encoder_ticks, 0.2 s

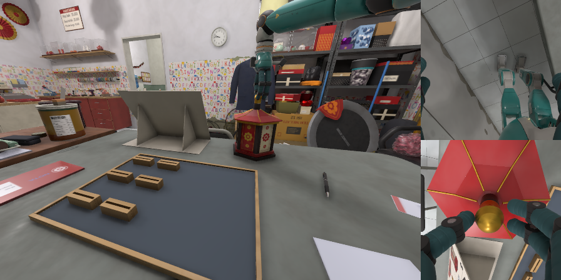R joints 68 100 -46 68 -79 94 36, 439 -625 248, 0 0 -100, -69 72 0, 34, tips 0 -26 146, 12 25 147, -12 25 147. L joints 109 80 -61 113 -69 102 -29, 426 236 332, 0 0 -100, 0 -100 0, 126, tips 0 75 145, 12 -74 147, -12 -74 147. Torso joints 434. Base. Head -46 20. Camera 168 -67 271, 66 -67 -34, -72 -70 0
2819,3187,1522,2823,1146,3120,2457,34,0,-26,146,12,25,147,-12,25,147,3290,2957,1351,3328,1264,3214,1723,126,0,75,145,12,-74,147,-12,-74,147,434,0,0,2048,1527,2274

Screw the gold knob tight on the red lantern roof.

2812,3183,1535,2820,1141,3125,2144,34,0,-26,146,12,25,147,-12,25,147,3290,2957,1351,3328,1264,3214,1723,126,0,75,145,12,-74,147,-12,-74,147,434,0,0,2048,1527,2275
